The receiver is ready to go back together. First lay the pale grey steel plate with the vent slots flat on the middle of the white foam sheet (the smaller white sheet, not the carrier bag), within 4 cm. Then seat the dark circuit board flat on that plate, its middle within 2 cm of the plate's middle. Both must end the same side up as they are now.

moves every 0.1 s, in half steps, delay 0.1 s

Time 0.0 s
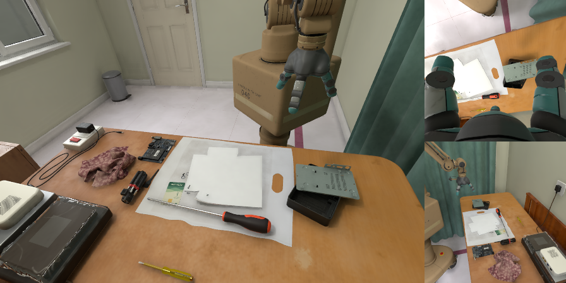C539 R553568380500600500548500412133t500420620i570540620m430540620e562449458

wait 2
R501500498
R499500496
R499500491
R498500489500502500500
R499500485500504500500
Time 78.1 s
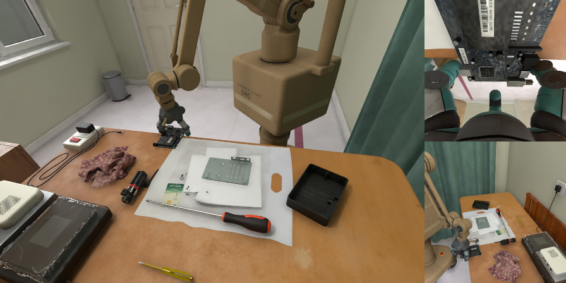C539 R448622435506597522429488570087t500433620i559534619m477513620e495492450

Rm505497500
Rm506496502
Rm506496502
Rm507496500
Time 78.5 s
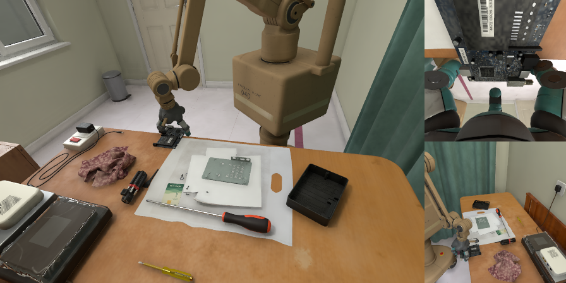C539 R448622435506597522429488570083t500433620i559534619m481511622e495492450

hold
Rm505497498
hold
hold
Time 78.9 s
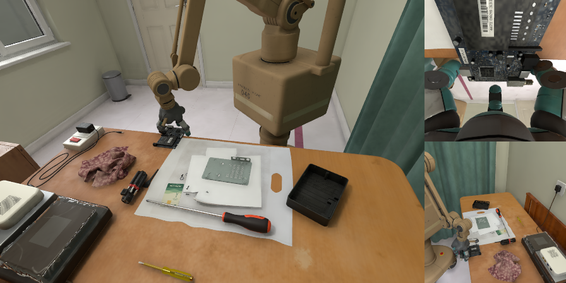C539 R448622435506597522429488570079t500433620i559534619m487508622e495492450

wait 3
Rt500503501i496498501
Rt500507501i491495502m505497497
Rt500511501i485491501m511494493
Rt500512501i485491501m511494492
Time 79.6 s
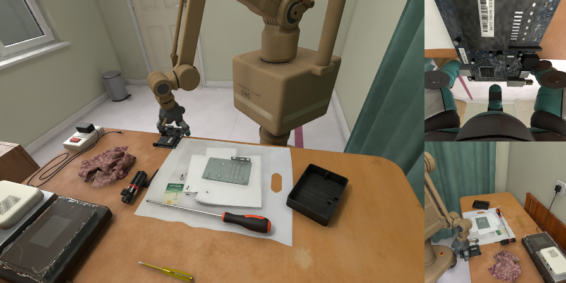C539 R448622435506597522429488570076t500434620i557533620m489506621e495492450

Rt500513500i484491499m510494492
R501498498t500514499i485491499m506496495
Rm501499499
Rm497501502
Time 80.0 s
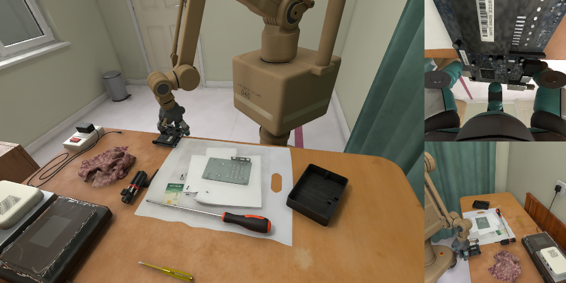C539 R448622435506597523429488570062t500437620i553531620m499500613e495492450

hold
Rt500512500i487491500m496502503
Ri487491500
Ri487490500
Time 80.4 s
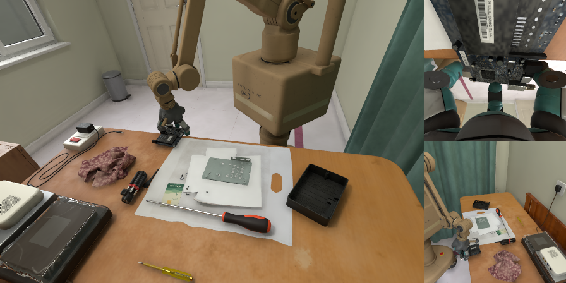C539 R448622435506597523429488570063t500437619i553531619m498501614e495492450

Ri488490500m498501502
R499498502i488490500m498500502
R499496502i488490500m499500501
R500492500i488490500m499499500
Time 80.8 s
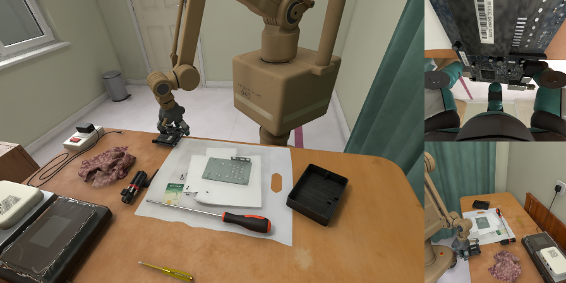C539 R448622435506597523429488570065t500437619i553531619m496502616e495492450

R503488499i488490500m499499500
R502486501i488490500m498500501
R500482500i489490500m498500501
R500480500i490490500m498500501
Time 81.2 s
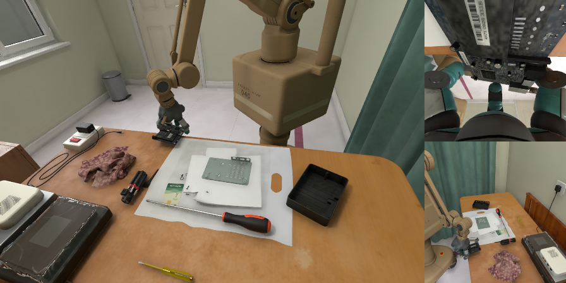C539 R448620435506597523429488570062t500438619i551530619m496502616e496490451

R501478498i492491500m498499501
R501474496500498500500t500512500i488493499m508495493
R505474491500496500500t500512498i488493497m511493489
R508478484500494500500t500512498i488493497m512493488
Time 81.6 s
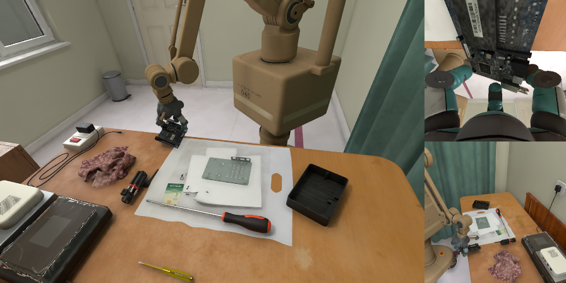C539 R448615434506597523429488569046t500449620i541523619m498501615e498486451

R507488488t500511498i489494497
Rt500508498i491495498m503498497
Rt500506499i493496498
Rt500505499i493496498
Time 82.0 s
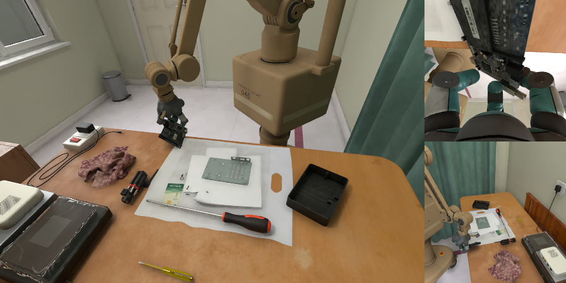C539 R449613432506597523427488567034t500462617i532518617m506496606e500484451

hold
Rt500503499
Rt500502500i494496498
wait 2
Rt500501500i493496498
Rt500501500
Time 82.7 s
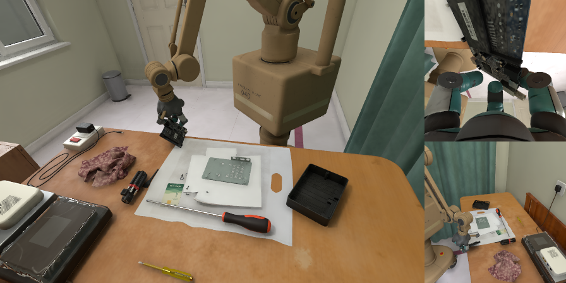C539 R449613432506597523427488567028t500468617i530517618m506496607e500484451

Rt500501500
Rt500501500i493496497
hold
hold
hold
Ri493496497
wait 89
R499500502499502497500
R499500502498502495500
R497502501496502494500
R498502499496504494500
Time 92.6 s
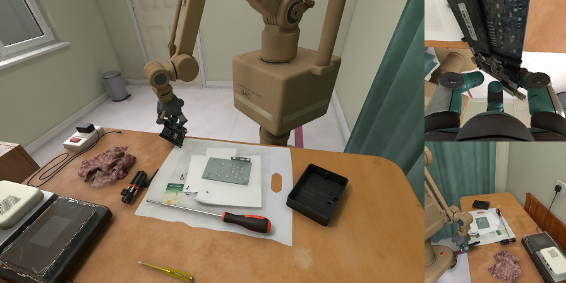C539 R449613432508597522427490568028t500468616i529517618m506496607e499485451

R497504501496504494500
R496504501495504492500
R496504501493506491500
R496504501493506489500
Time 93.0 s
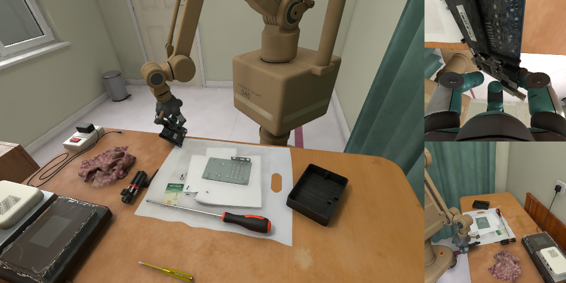C539 R448614432513597518429497570027t500468616i529517618m506496607e497486452

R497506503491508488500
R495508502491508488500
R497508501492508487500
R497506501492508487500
